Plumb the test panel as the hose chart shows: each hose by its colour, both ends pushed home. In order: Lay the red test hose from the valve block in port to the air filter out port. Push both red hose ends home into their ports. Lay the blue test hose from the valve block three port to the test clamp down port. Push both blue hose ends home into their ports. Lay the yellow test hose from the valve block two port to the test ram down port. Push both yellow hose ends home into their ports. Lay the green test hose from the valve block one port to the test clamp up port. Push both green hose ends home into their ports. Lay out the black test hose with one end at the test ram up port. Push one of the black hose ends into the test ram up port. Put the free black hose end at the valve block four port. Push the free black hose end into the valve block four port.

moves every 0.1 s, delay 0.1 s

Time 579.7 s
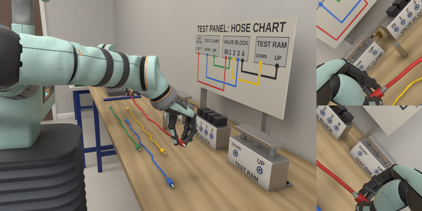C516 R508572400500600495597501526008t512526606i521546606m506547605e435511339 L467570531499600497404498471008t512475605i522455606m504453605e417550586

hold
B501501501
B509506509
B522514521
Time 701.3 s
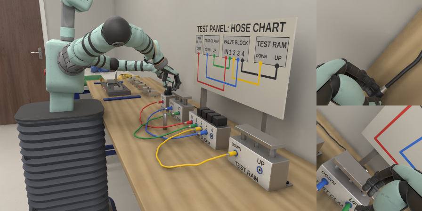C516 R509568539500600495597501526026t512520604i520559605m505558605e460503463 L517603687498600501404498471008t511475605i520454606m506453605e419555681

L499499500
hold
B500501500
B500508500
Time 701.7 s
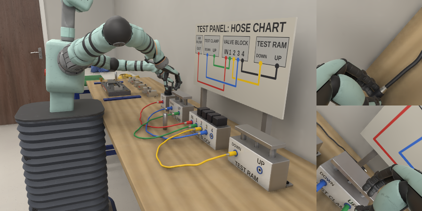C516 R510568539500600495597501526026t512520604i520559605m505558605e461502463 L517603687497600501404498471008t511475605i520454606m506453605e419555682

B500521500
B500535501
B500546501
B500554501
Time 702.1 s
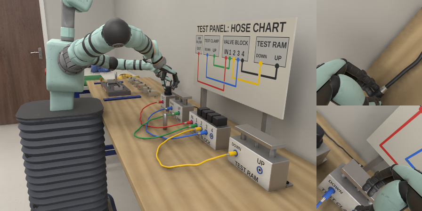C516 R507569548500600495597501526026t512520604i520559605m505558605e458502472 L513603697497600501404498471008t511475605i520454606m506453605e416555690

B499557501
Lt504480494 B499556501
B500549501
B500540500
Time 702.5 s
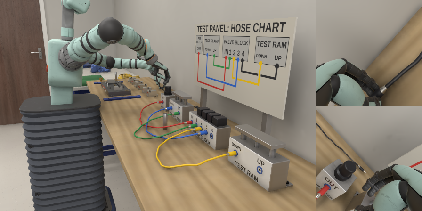C516 R498568575501600494597501526026t512520604i520559605m505558605e450502495 L504603723498600500405498470008t511475605i520454606m506453605e407555713

B500527500
B500513500
hold
hold
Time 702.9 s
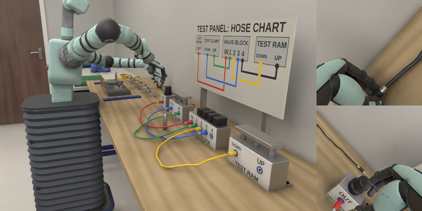C516 R495568584501600494597501526026t512520604i520559605m505558605e446503506 L501603733497600500405498470008t512475605i520454606m506453605e403555725

hold
hold
hold
hold
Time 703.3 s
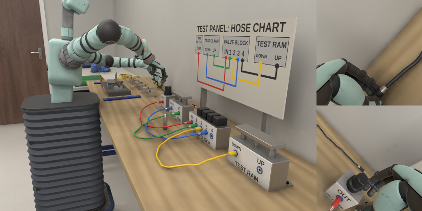C516 R495568582501600495597501526026t512520604i520559605m505558605e446502507 L501603731497600501405498470008t512475605i520454606m506453605e403555725

hold
hold
R510499503
R522500508
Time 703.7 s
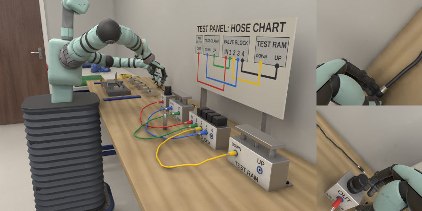C516 R496568583501600495597501526026t512520604i520559605m505558605e446502507 L501603731497600501405498470008t512475605i520454606m506453605e403555725

R533501513
R540500516
R545501516
R547501516
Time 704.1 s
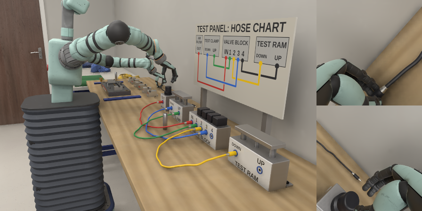C516 R512569589500600494597502526026t512520604i520559605m505558605e454503515 L501603732497600501405498470008t512475605i520454606m506453605e403555725

R546501516
R546500516e521508537
R546502515
R543506514
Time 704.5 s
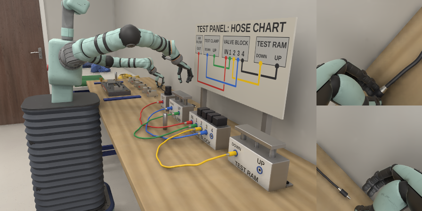C516 R533570596499600495597502526026t512520604i520559605m505558605e464507529 L501603731497600501405498470008t512475605i520454606m506453605e403555725

R532519511
R520531507
R510531503
R502524500
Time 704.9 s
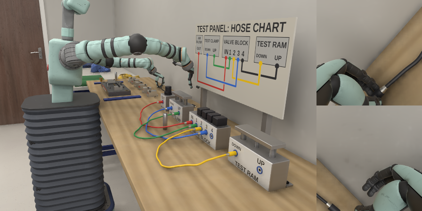C516 R546581600499600494597502526026t512520604i520559605m505558605e470516542 L501603732497600501405498470008t512475605i520454606m506453605e403555725

R498512499
hold
hold
R499499500
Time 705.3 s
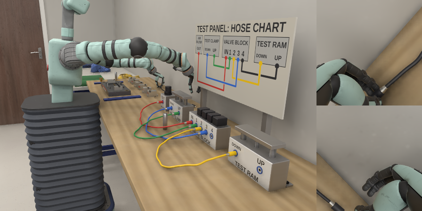C516 R546586600500600495597501526026t512520604i520559605m505558605e471520543 L501603732497600501405498470008t512475605i520454606m506453605e403555725

hold
R498500500
R498509501500499500500
R497520501500497500500
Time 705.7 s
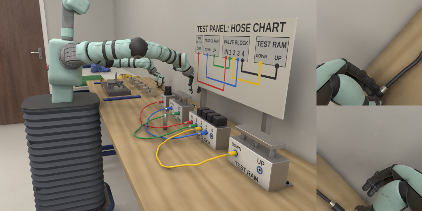C516 R546587600501600495596501526026t512520604i520559605m505558605e471520544 L501603732497600501405498470008t512475605i520454606m506453605e403555725

R497527502500496500500
R497531502501496500500
R498528501e502517509
R498521500
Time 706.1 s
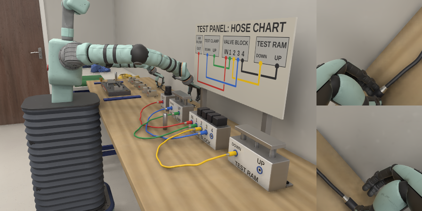C516 R546600601500600495595501531026t512520604i520559605m505558605e472527545 L501603732497600501405498470008t512475605i520454606m506453605e403555725

R497514499500500499500
R497509500
R498504500
hold
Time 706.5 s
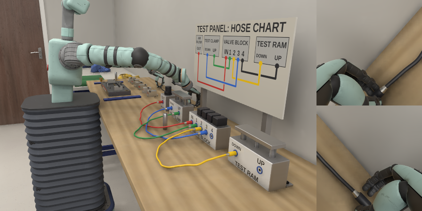C516 R546606601501600495595501531026t512520604i520559605m505558605e472531547 L501603732497600501405498470008t512475605i520454606m506453605e403555725

Rt501500500
hold
Rt501502500i500497500m500498500
R499501499t501504500i500495500m500495500
R498502499
R498502499t500505500i500494500m500495500
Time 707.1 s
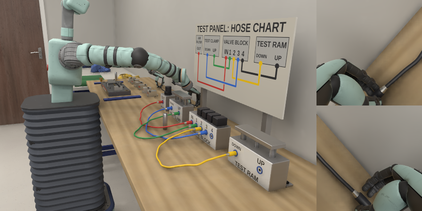C516 R546606601501600496595500531023t512521604i520557606m505555605e472531547 L501603732497600501405498470008t512475605i520454606m506453605e403555725

Ri500494500m500495500
Rt500505500i500494500m500495500
Rt500505500i500493500m500495500
Rt500505500i500493499m500495500
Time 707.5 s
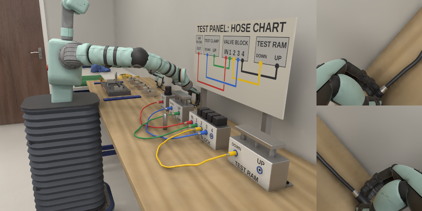C516 R546606602501600496595500531014t512525605i520553606m505550605e472531547 L501603732497600501405498470008t512475605i520454606m506453605e403555725

Rt501500500i500492499m500500499
Ri500491499
Rt501505499i499497499m500496499
Rt501514496i498495497m500493498
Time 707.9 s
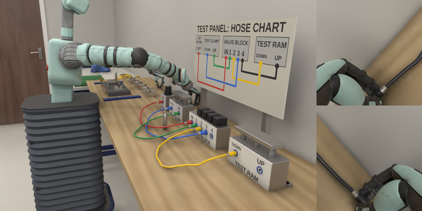C516 R546606601501600496595500531012t513524605i521547607m505549605e472531547 L501603732497600501405498470008t512475605i520454606m506453605e403555725

Rt502521493i497493496m499491497
Rt502521493i498491496m499491496
hold
R499500499t502519494 L500497499
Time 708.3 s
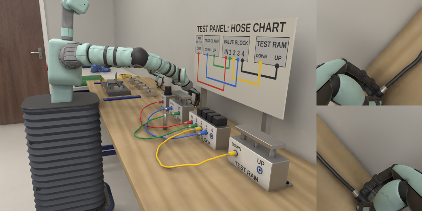C516 R545606601501600496595500531008t512527604i520548605m505548605e472531547 L501603732497600501405498470008t512475605i520454606m506453605e403555725

R499491499 L500490499
R499479500 L499481499
R498468500 L498472500
R497461498500501500500 L498465500
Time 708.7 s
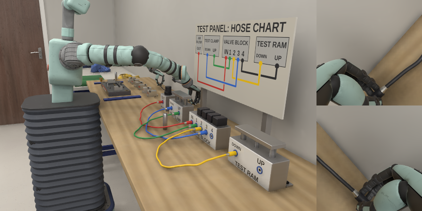C516 R546601602501600495595501532008t512527605i521548605m506548605e472529546 L501598732497600501405498470008t512474605i520454606m506453605e403554726

R497456498 L498458500499499500500
R498451498500501500500 L498452500498499500500
R499449498t502519493m499490495e498477500 L498450500
R497450498500502500500e496475500 L496451500499499499500
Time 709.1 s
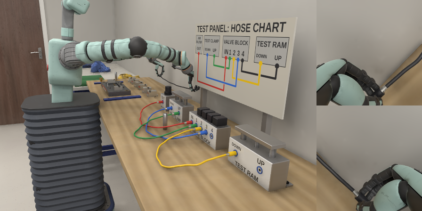C516 R545581601501600496595500530008t512527605i521548605m506548606e470519542 L501579732498600499405498470008t512474605i520454606m506453605e404546728

R485457495 L484458496498499499500
R471466490 L470466492
R458480486 L458480487
R451493483 L450493484t501480493
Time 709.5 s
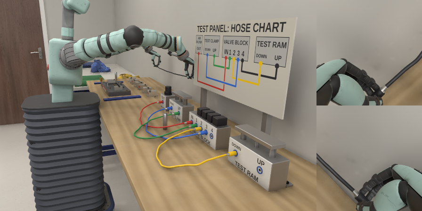C516 R537564598502600496596500528008t513527605i521548605m505548605e466508535 L492562729499600498405499469008t513474605i520454606m506453605e399538733

R448499482 L448498482
R448500481 L448499482
R450500482 L450500483
R453500483e479494476 L453501483
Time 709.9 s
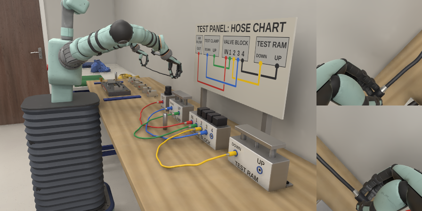C516 R515563590502600496596499528008t513527605i521548605m505548605e457503519 L470561722500600498405499469008t512474605i520454606m506453605e382534741

R461500486 L461501486
R472499490 L472500490
R485499495 L485499495
hold
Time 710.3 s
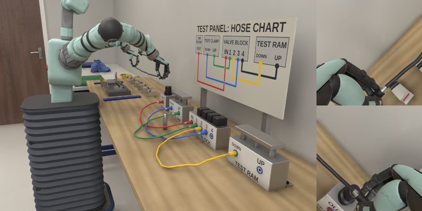C516 R500563585502600496596499528008t513527605i521548605m505548605e448501509 L455562716500600498405499469008t512474605i520454606m506453605e369529744

hold
Rm499489494
hold
hold
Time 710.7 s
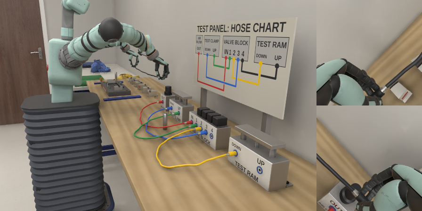C516 R500564585501600495596500528008t513527605i521548605m505548605e448501509 L455562716498600497405498469008t512474605i520454606m506453605e368529744

B500496500
R499499499 B499489500
B499483500
B499478500
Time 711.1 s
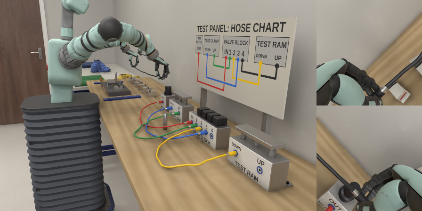C516 R500563583501600495596500529008t513527605i521548605m505548605e448501507 L455562714499600497405498469008t512474605i520454606m506453605e369529742

B498472500
B498466500
B498461500
B497456499
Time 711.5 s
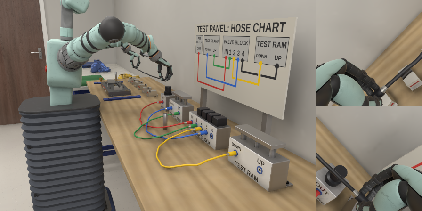C516 R504564569501600495596500528008t513527605i521548605m505548605e451501495 L459562700499600497405498469008t512474605i520454606m506453605e372529730

B497451499
B497447500
L500498497 B497444500
B496440499
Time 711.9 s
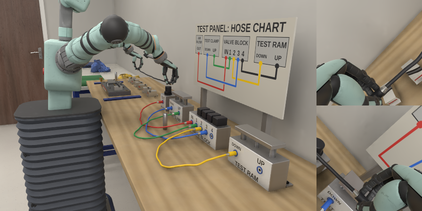C516 R510564547501600495596500528008t513527605i521548605m505548605e457501474 L465562678499600497405498469008t512474605i520454606m506453605e378529710

B496437499
Rt501518493i498492497 B496434500
B496432500
B496430499
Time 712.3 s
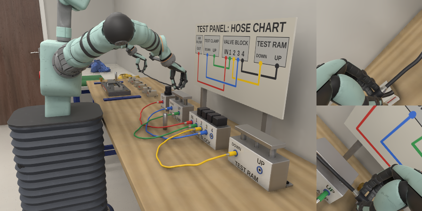C516 R517564519501600495596500528008t513527605i521548605m505547605e464501447 L473562651499600497405498469008t512474605i520454606m506453605e385529683

B495429499
B495428500
B496429500
B496430499
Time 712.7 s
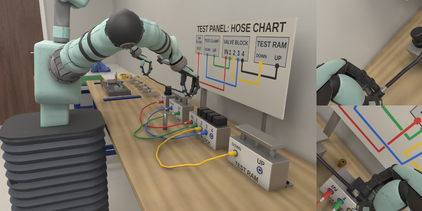C516 R525564488501600495596500528008t513527604i521548605m505547605e472501416 L481562619498600497405498469008t512474605i520454606m506453605e394529652

B496430499
B496432500
B496435500
B496437499
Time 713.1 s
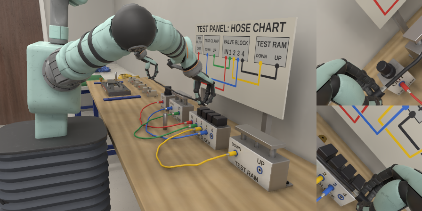C516 R534564458501600496596500528008t513527604i521548605m505547605e480501385 L490562589498600497405498469008t512474605i520454606m506453605e402529622

B496439499
B496443500
Rt500518494m500489494 B497447500
B497451500
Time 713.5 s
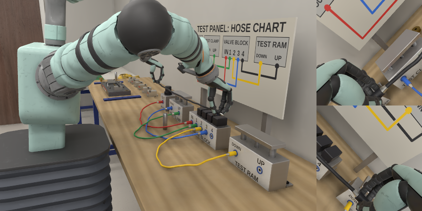C516 R540564431501600496596500528008t513527604i521548605m505547605e487501359 L496562563498600498405498469008t512474605i520454606m506453605e409529595

B497456500
B498461499
B498466499
B498471500
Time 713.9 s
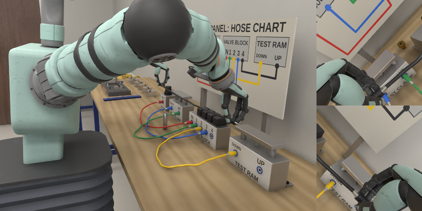C516 R545564413501600496596500528008t512526605i521547605m506547605e492501339 L502562544498600497405498470008t512474605i520454606m506453605e415529576

B499478500
B499484500
B499489500
hold
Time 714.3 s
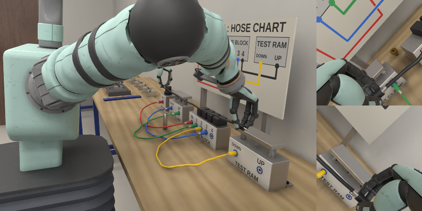C516 R548564404501600496596500528008t512526605i521547605m506547605e495501329 L504562535498600498405498470008t512474605i520454606m506453605e417529565

hold
hold
hold
hold
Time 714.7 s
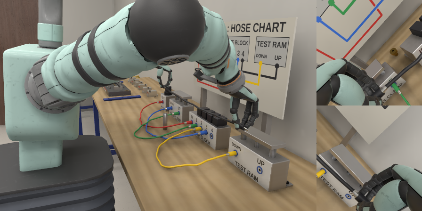C516 R547564404501600495596500528008t512526605i521547605m506547605e495501328 L504562535498600497405498470008t512474605i520454606m506453605e418529564

hold
R497500495498496499500 L500500488502504500500
R495501492496492497500 L501502477505508500500t501481493
R494503488495488496500 L502503467506512500500
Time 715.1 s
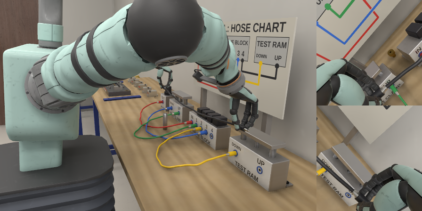C516 R547564402502600493595500532008t512526605i521547605m506547605e495501327 L504563532498600500404498474008t512474605i520454606m506453605e419529564

R493504485494485495500 L503503460507515500500
R493504484494485495500 L503504456508516500500
R492504484494485495500 L502505456509516500500
R492505484493484495500 L503504456509516500500
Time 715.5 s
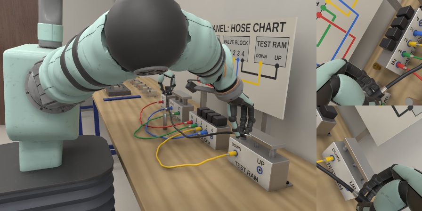C516 R545566395512598486585497552008t512526605i521547605m506547605e489503322 L507565514500599512400500496008t511474605i520454606m506453605e431533561

R492505484493484495500 L503504457508516501500
R492505486493484495500 L503504459508516500500
R492504489494484495500 L502503460507516499500e531511480
R493503493495484495500 L501503465506517499500
